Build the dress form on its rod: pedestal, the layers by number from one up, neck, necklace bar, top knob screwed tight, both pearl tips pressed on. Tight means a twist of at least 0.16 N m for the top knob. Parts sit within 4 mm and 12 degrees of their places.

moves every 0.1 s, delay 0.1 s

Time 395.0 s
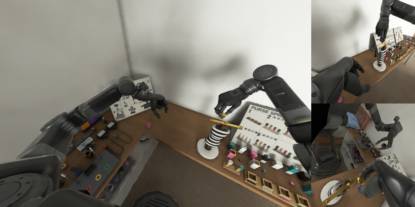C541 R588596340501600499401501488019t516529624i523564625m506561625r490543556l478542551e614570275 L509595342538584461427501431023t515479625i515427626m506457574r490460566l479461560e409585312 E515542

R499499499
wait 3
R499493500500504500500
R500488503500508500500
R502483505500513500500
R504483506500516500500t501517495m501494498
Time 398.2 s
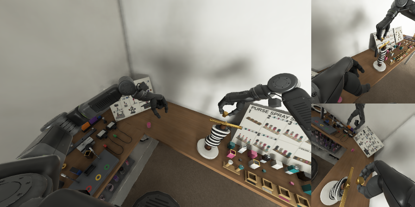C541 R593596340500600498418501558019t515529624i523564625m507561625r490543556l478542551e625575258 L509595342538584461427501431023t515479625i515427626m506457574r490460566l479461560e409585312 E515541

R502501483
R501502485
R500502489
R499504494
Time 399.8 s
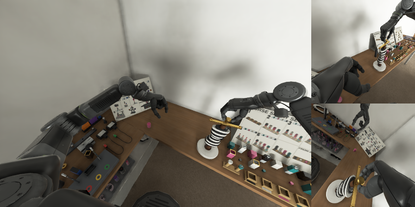C540 R593599335500600499418501558019t515529624i523564625m507560624r490543556l478542551e627577253 L509595342538584461427502431023t515479625i515427626m506457574r490460566l479461560e409585313 E515542

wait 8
Rm500496500
hold
R500506499
R499504499
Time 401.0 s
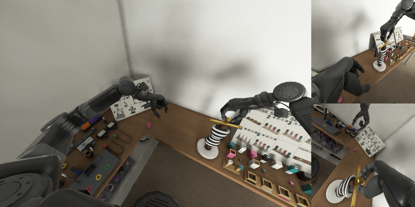C540 R593599335500600499418501558019t515529623i523564625m507560625r490543556l478542551e627577253 L509595342538584461427502431023t515479625i515427626m506457574r490460566l479461560e409585313 E515542

R499503499
R500503501
R500503501
hold
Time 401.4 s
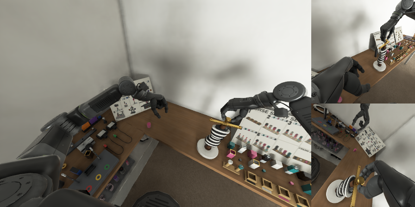C541 R593599335500600498418501558019t515529623i523564625m507561626r490543556l478542551e627577253 L509595342538584461427501431023t515479625i515427626m506457574r490460566l479461560e409585313 E515542

R499501499
R500500500
Rt503518495m500495497
R499500500
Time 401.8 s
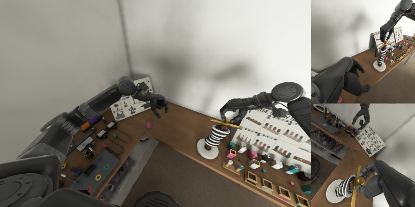C541 R593600336500600498418501558019t515529623i523564625m507561626r490543556l478542551e627577253 L509595342538584461427502431023t515479625i515427626m506457574r490460566l479461560e408585312 E515542

R499500499
R500500498
hold
R500500499
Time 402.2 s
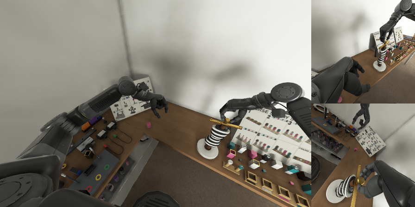C541 R593600335500600498418501558019t516529624i523564625m507561625r490543556l478542551e627577253 L509595342538584461427501431023t515479625i515427626m506457574r490460566l479461560e409585312 E515542

hold
R500501499
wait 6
R500502498500508500500
R501503498500518500500
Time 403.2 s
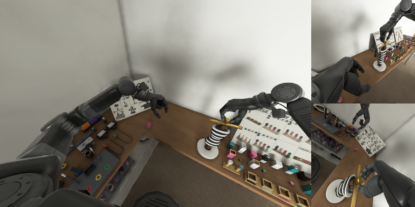C541 R593600336500600498419501558019t515529624i523564625m507561625r490543556l478542551e627577252 L509595342538584461427501431023t515479625i515427626m506457574r490460566l479461560e409585312 E515542

R501503497500533499500
R501504498500546499500
R501504498500554500500
R500503499500555500500e500506495
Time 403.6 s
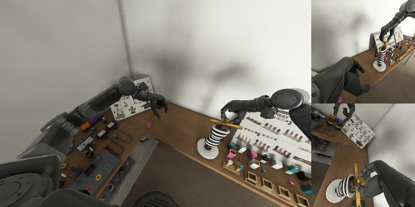C540 R594601336500600498456501590019t515529624i523564625m507561625r490543556l478542551e630577245 L509595342538584461427502431023t515479625i515427626m506457574r490460566l479461560e409585313 E515542

R500503498500547500500
R501503497500535500500
R501503496500535500500
R501504497499546500500
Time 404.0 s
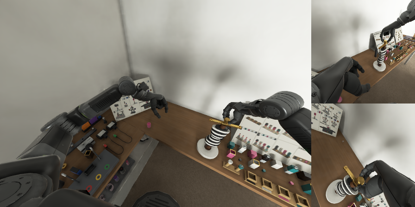C540 R594600335498600499512501599019t515529624i523564625m507560625r490543556l478542551e629579247 L509595342538584461427502431023t515479625i515427626m506457574r490460566l479461560e409585313 E515542

R500503498499557500500
R500503499499561500500m499496499e474504545
R499503500499555499500e483482541
R499503500499545499500e495455532
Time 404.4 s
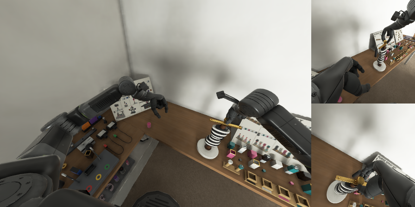C540 R594601335497600501577502564019t514529624i523564625m506560625r490543556l478542551e621579263 L510595342538584461427502431023t515479625i515427626m506457574r490460566l479461560e409585313 E515542

R501503500499536499500e500442524
R503503499499524499500e500457514
R503503499499512500500
Rt506519494
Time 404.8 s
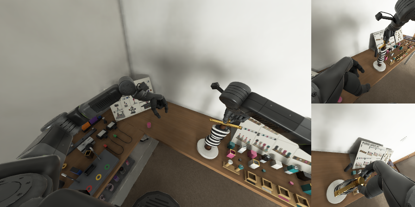C540 R594601335499600501596501526018t513528624i523563625m506560625r490543556l478542551e621563269 L510596342538584461427502431023t515479625i515427626m506457574r490460566l479461560e409585313 E515541

R502503500500501500500
hold
hold
Rt504512497i499493498m500498500e502495499
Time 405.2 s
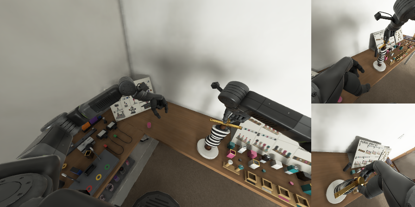C540 R594601335499600501597501526018t513528624i523563625m506560625r490543556l478542551e621563269 L510596342538584461427502431023t515479625i515427626m506457574r490460566l479461560e409585313 E515542

R502503500500499500500t501502500i500499500m500499500
R500503500t500499500i500501500m500501500
R498503501499494500500t500499500i500502500m500502500
R498502501500476500500t500499500i500502500m500503500
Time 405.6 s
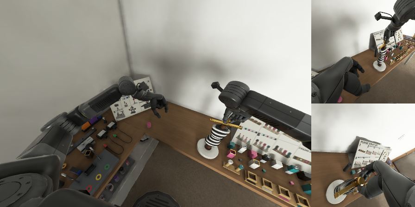C540 R594601335499600501596501527022t513526624i523564625m505560625r490543556l478542551e621561269 L509595342538584461427502431023t515479625i515427626m506457574r490460566l479461560e409585313 E515542

R499500500500455501500t500498500i500503500m500503500e524492466
R500498497500443501500t501496500i500505500m500508500r500498502l500499502
R500497497500439500500t502496500r500499504l500499503
R500498498501440500500t502499500i501503500m501505500r500498507l501498506
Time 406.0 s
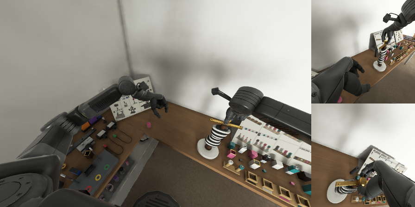C541 R593601335498600498556502583032t514522624i523569625m505569625r490542558l478541552e630559254 L509595342538584461427502431023t515479625i515427626m506457574r490460566l479461560e409585312 E515542

R500498499501441501500l500499504
R500498499501446501500r500500504l500500502e510495472
R500498500501450501500r500500502l500500502
R500498500501453501500r500500502
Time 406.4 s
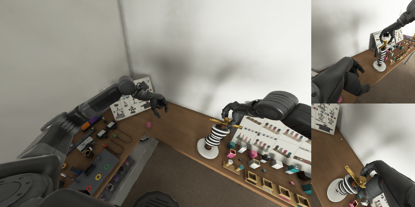C541 R593602335500600497492503600033t515523624i524571625m506570625r490541563l478540556e635558242 L509595342538584461427501431023t515479625i515427626m506457574r490460566l479461560e409585313 E515542

R499498499501453501500
R499498499501453501500r500500502l501500501
R499499499501451501500r500499501l501500501
R500499500500448500500
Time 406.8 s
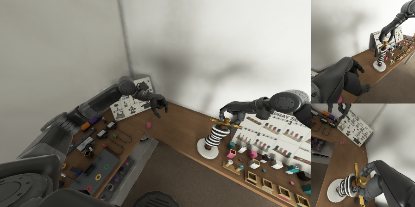C541 R593601334500600498434502575033t515523624i524571625m506570625r490541565l478540558e633560246 L509595342538584461427501431023t515479625i515427626m506457574r490460566l479461560e409585313 E515542

R499498500501456500500l500500501
R498498500501476501500
R499499499500492500500
hold
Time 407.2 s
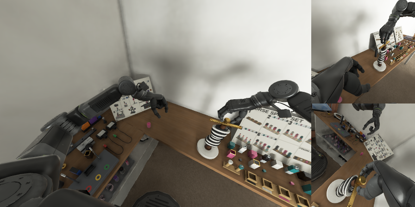C541 R593602334500600499407501536033t515523624i524571625m506570625r490540566l478540559e630562253 L509595342538584461427501431023t515479625i515427626m506457574r490460566l479461560e409585312 E515541

hold
hold
hold
hold
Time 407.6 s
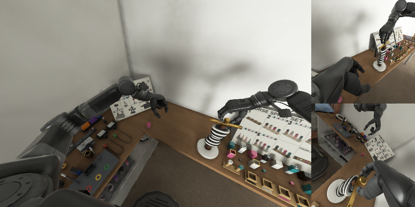C541 R593601335501600498407501536033t515523624i524571625m506570625r490540566l478540559e630562254 L509595342538584461427501431023t515479625i515427626m506457574r490460566l479461560e408585312 E515542

hold
R498499499t500504500i500497500m500495500
R498499500500501500500
Ri500497501m500495500
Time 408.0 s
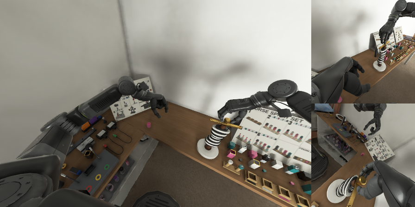C541 R593602335501600498407501537026t515526624i524568625m506566625r490540566l478540559e630562254 L509595342538584461427501431023t515479625i515427626m506457574r490460566l479461560e409585312 E515542

R499499499500501500500t500503501i500497501m500495500
Rt500503500i500496500m500495500
R499499499500501500500t500499500i500494500m500495500
R499498499500502500500i500494500m500500499
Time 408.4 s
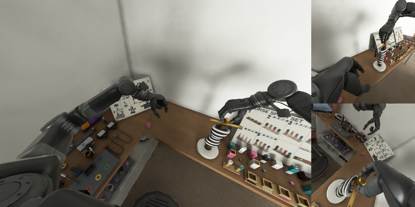C541 R593602335501600498407501537022t515526625i524564626m507562626r490540566l478540559e630562254 L509595342538584461427501431023t515479625i515427626m506457574r490460566l479461560e408585312 E515542

R499498499500506500500i500494500
R500498498500523500500t501506499i499498499m500496499e509493481
R500499498500542499500t501514497i499495498m499492498r500501498l501500498
R501498498501550500500t502520495i498493497m499490497r500500497
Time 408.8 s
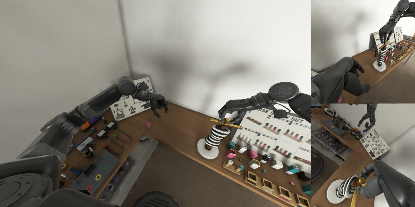C541 R593602334501600497422502562018t515528624i524562626m506561625r490540565l479540559e633560248 L509595342538584461427501431023t515479625i515427626m506457574r490460566l479461560e409585312 E515541

R499498499501550500500t502519494i498490496m499490495r500500497l501500497
R499497500501548500500r500500497
R499497500501548500500i498488496m500490496r500500497l500500498
R499496500501548500500r500500497l500500498
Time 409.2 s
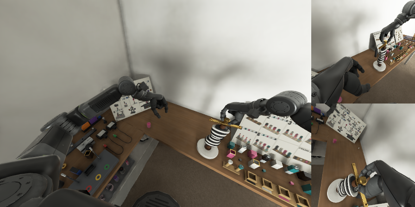C541 R593602335499600498478502597015t514530624i524561625m506559625r490540561l479540556e635558242 L509595342538584461427501431023t515479625i515427626m506457574r490460566l479461560e408585312 E515542

R499496500500550500500i498489497r500500497l500500498
R499496500500554500500
R499497500501556500500r500501497l500501498
R499497500501557499500
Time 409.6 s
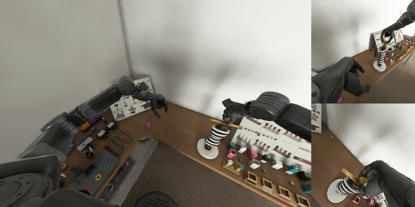C541 R593602335498600499546502589015t514530624i524560625m506559625r490540558l479540553e631559251 L509595342538584461427501431023t515479625i515427626m506457574r490460566l479461560e408585312 E515542

R499497500500557499500
R499496500499553499500t503519495i498491497r500501499l500501499e474499544
R499496499500534499500e482496528
R499496499500514499500e492496512
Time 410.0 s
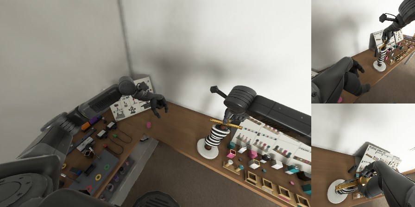C541 R593602335498600501591501541015t513530624i523560625m506559625r490541557l478541552e623560266 L509595342538584461427501431023t515479625i515427626m506457574r490460566l479461560e409585312 E515542

Rm500490495r499501499l500500499e498498503
hold
hold
Rt504518494r500501500
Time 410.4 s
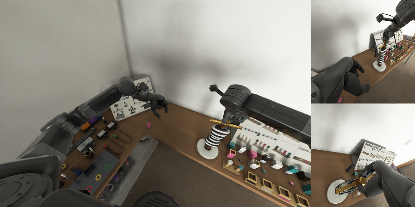C541 R593602335498600501592501539015t514530624i523560625m507559625r490542556l478541551e623560266 L509595342538584461427501431023t515479625i515427626m506457574r490460566l479461560e408585312 E515542

Rt502509498i499495499m499495498
R499496499500499500500t499500500i500501500m499500500r500499500e501492500
R499496499500498500500t500499500m500501500r500499500e501489500
R499496499500495500500t500499500i500501500m501501500e502490498
R499497499500478500500t500499499i500502499m501502499e511493484
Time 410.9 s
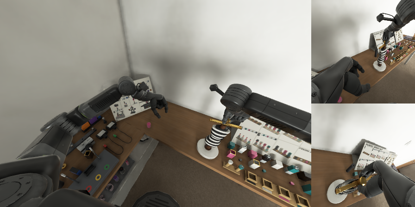C541 R593601335498600501591501542020t513527624i524563626m506562627r490542556l478541551e623556266 L509595342538584461427501431023t515479625i515427626m506457574r490460566l479461560e408585312 E515542

R499498500500459500500t500497500i500503500m500502499
R500498499500447500500t501492500i500509499m500509498r500498502l500500503
R500498498500445500500t502493500i500507500m500510498r500499506l500499503
R500500497500444500500t502497500m500507499r500499505l501498506
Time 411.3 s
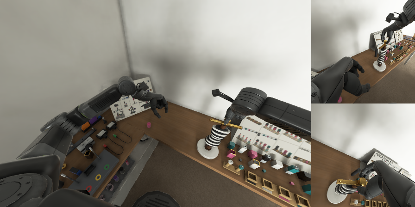C541 R592601335499600499549501587035t514521624i524570625m507570625r490540559l478541553e631556252 L509595342538584461427502431023t515479625i515427626m506457574r490460566l479461560e409585312 E515542

R500501498500445501500t501502500m500501500l501499504
R500500499500448501500r500500502
R500499500501452501500m500498501r500500502l500500502
R500500500500454501500r500500502
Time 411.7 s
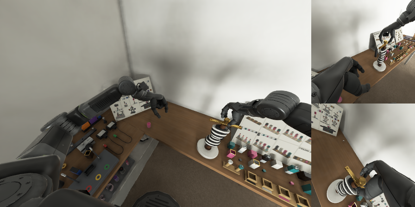C541 R592601335500600498487502599035t515522624i524571625m507572625r490540562l478540557e635556243 L509595342538584461427501431023t515479625i515427626m506457574r490460566l479461560e409585313 E515542

R500500499500454501500r500500502
R499500499500453501500r500500502l501500501
R499499499500450500500r500500502
R499498500501453500500
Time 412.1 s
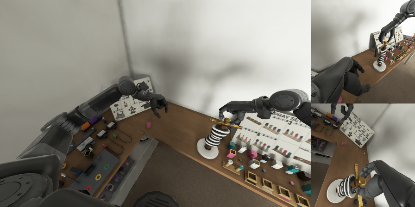C541 R593601335501600498425502566034t515522624i524571625m507571626r490540565l479540559e633559248 L509595342538584461427501431023t515479625i515427626m506457574r490460566l479461560e409585313 E515542

R498498500501470501500l500499501e491502521
R499499499500488501500
hold
hold
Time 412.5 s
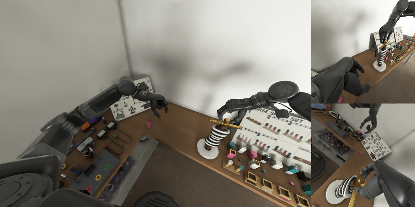C541 R593602335500600498410501543034t515522624i524571625m507571626r490540566l479539560e631560252 L509596342538584461427501431023t515479625i515427626m506457574r490460566l479461560e408585312 E515541

hold
hold
hold
hold
Rt500504500i500496500m500495500
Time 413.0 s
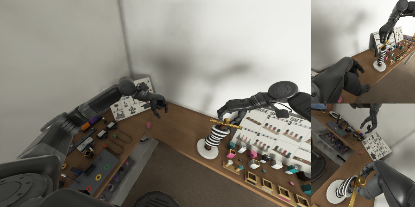C541 R593602335500600498410501543034t515522624i524571625m507571626r490540566l479539560e631560253 L509596342538584461427501431023t515479625i515427626m506457574r490460566l479461560e408585312 E515542

R499499499500501499500t500505500i500495500m500494500
Ri500495500m500494500
Rt500501500i500495500m500494500
R500499499500501500500t500499500i500495500m500494500
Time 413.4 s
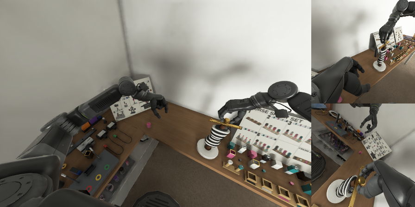C541 R593602335501600498410502544024t515526625i524565625m507564626r490540566l479539560e631560253 L509595342538584461427501431023t515479625i515427626m506457574r490460566l479461560e408585312 E515542

Ri500495500m500499500
R500499499500502500500t500506499i500498499m499497498
R500499499500505500500t501514497i499495498m499494497r500500498l500501498
R501499498500521500500t501519495i498492497m499491496r500500497l501500497
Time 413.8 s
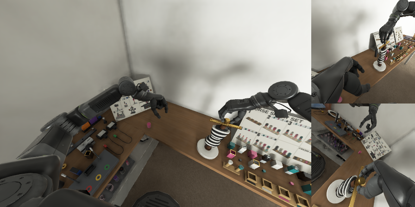C541 R593602335501600498412502547022t515527624i524563625m506562625r490540565l479539559e631560252 L509596342538584461427501431023t515479625i515427626m506457574r490460566l479461560e409585312 E515542

R500499498501539500500r500500497l501501497
R499498498501547500500t502517495i498490497m500491496r500500497l501501497
R498497499501547500500t503518495i498489496m500490496r500500497
R498497499500546500500r500500497l500500498
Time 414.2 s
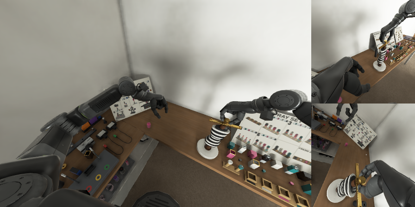C541 R593602335500600498451502587018t514529624i524563625m506561625r490540561l479540555e634558243 L509595342538584461427501431023t515479625i515427626m506457574r490460566l479461560e408585312 E515542

R498497500501546500500i498488496r500500497l500500498
R498497500501546500500l500500498
R497497499501549500500i499489497m500492497r500501498l500501498
R497497499500553500500
